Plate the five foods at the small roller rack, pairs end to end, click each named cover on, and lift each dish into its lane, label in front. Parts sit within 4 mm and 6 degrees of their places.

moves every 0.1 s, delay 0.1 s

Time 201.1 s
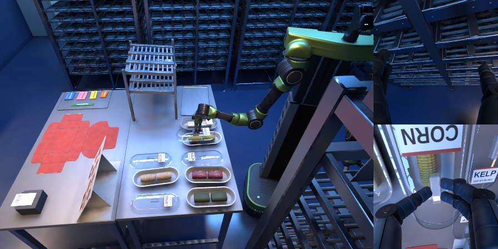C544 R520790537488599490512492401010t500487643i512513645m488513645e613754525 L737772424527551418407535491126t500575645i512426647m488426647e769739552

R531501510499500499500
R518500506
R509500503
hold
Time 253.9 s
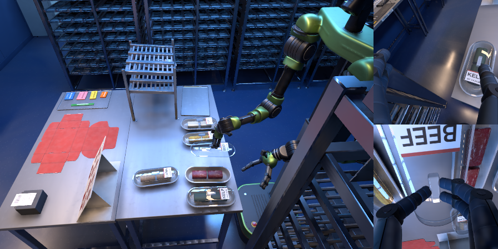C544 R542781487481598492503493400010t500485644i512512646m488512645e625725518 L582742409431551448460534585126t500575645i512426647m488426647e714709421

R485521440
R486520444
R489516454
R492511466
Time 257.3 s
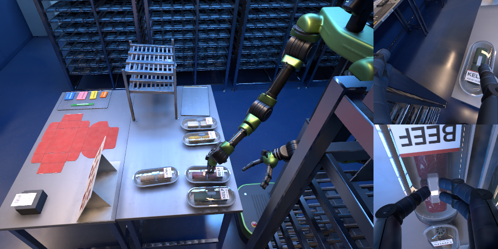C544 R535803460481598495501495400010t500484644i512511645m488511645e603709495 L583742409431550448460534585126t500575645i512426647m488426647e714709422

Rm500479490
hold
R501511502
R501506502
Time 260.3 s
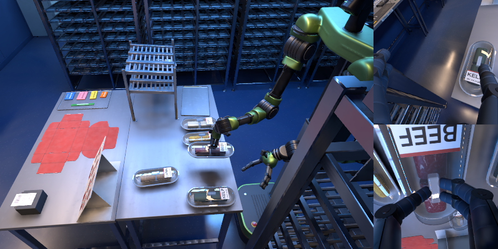C544 R539772488481598494502495400009t500485643i512512645m488512645e624725519 L582742409431551448460534585126t500575645i512426647m488426647e714709422

hold
hold
hold
hold
hold
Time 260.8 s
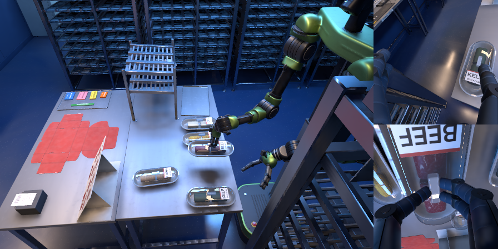C544 R539772489481598495502495400009t500485643i512512645m488512645e624725519 L582742409431551448460534585126t500575645i512426647m488426647e714709422

R502498501
Rt500527486i500475487
hold
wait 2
B501498498
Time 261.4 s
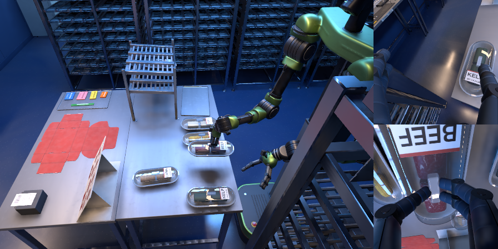C544 R540772489481598495502495400010t500485643i512512645m488512645e624725519 L582742409431551448460534585126t500575645i512426647m488426647e714709422

B503493493
B507485486
B511476478
B514468470
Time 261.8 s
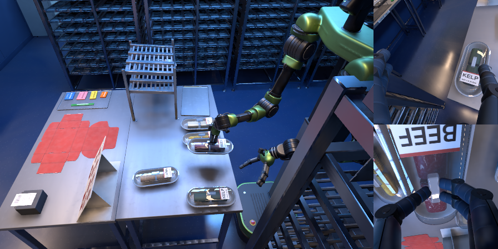C544 R537772502480598496497495400010t500485643i512512645m488512645e623725527 L575742420429551452465534587126t500575645i512426647m488426647e708709425

B517460463
B520453457
B523447452
B524443448
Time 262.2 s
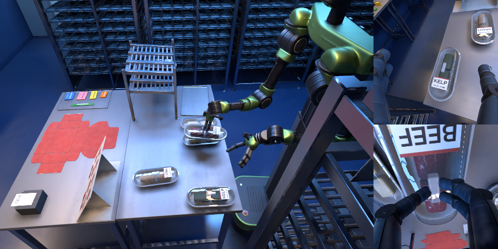C544 R531772536480598498485495401010t500485643i512512645m488512645e619725551 L559742449424551460475534591126t500575645i512426647m488426647e691709440

B525440444
B525437442
B526436441
B526436441
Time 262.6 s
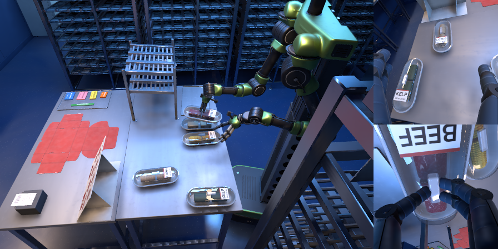C544 R530772585480598501468495405010t500485643i512512645m488512645e620725586 L544742495418551473491534593126t500575645i512426647m488426647e672709464

B526437441
B525439443
B524443447
B522448452
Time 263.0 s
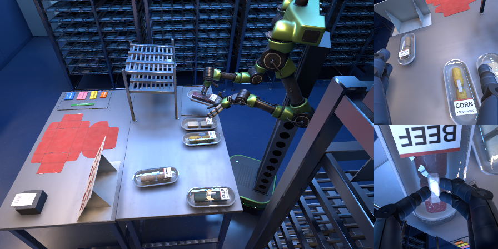C544 R538772634481598504453495412010t500485643i512512645m488512645e627725618 L536742543415551488507535594126t500575645i512426647m488426647e657709489

B520453457
B517460463
B514468470
B511476477
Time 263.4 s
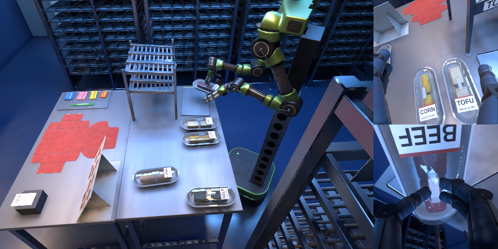C544 R549772668481598507442495418010t500485643i512512645m488512645e634725640 L536742578414551498518535592126t500575645i512426647m488426647e650709508

B507484485
B503493493
hold
hold
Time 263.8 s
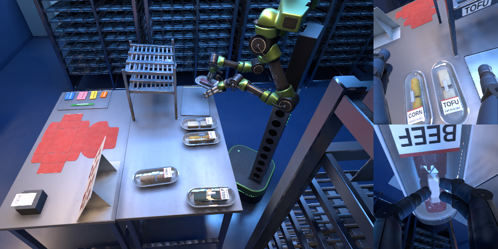C544 R551772673482598507441495420010t500485643i512512645m488512645e636725645 L536742584414551500520535592126t500575645i512426647m488426647e649709513

hold
hold
hold
hold
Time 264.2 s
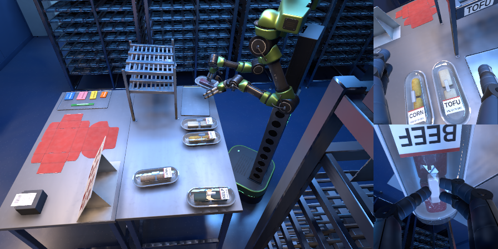C544 R550772672482598507441495420010t500485643i512512645m488512645e636725645 L536742582414551500520534592126t500575645i512426647m488426647e648709513

hold
hold
hold
hold
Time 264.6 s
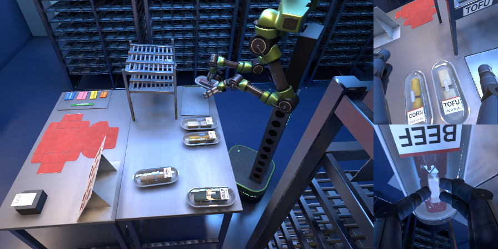C544 R551772672482598507441495420010t500485643i512512645m488512645e636725645 L536742583414551500520534592126t500575645i512426647m488426647e648709513

Rt500527486i500475486
hold
hold
hold
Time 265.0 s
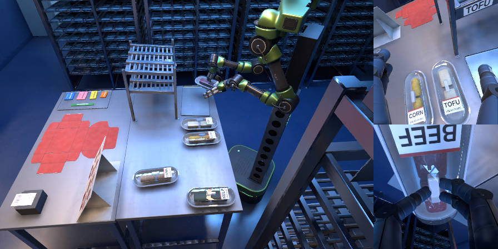C544 R551772672482598507441495420010t500485643i512512645m488512645e636725645 L536742583414551500520534592126t500575645i512426647m488426647e648709513

hold
hold
hold
R501497499
R498493499500498500500
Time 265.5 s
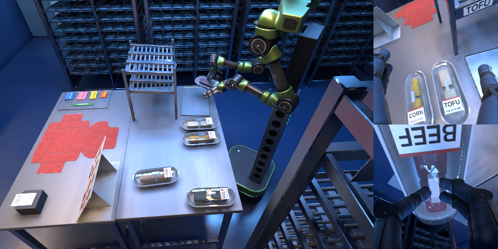C544 R551772672482598507441495420010t500485643i512512645m488512645e636725645 L536742583414551500520534592126t500575645i512426647m488426647e648709513

R494488497500495500500
R489480496500491500500
R484473493499487501500
R478465492499483501500
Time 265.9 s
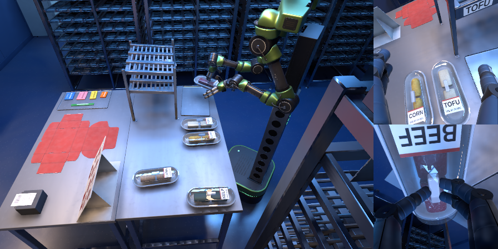C544 R546766671481598505450494414010t500485643i512512645m488512645e634724645 L536742583414551500520534592126t500575645i512426647m488426647e648709513

R473459490498479501500
R470454489499477501500
R468452489499476501500 L501499501t500496500i500504500m500504500
R468452489499476501500 L501500508501499501500t500495500i500505500m500505500
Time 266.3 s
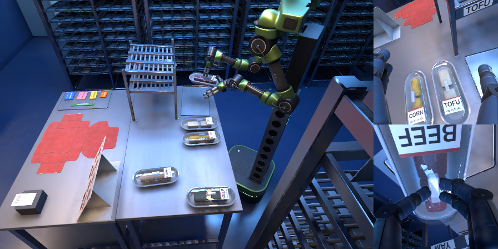C544 R536753667480598498473493404010t500485643i512511645m488512645e627722645 L536742583414551500520534592126t500573646i512428647m488428647e648709513

R467451489498476500500 L501500518502498501500t500495500i500505500m500505500
R463452489498476500500 L501500533504497502500t500496500i500504500m500504500
R459454489498478500500 L501500546505496503500t500497501i500502501m500502501
R454462490499482500500 L501500557506495505500t500498500i500502500m500502500
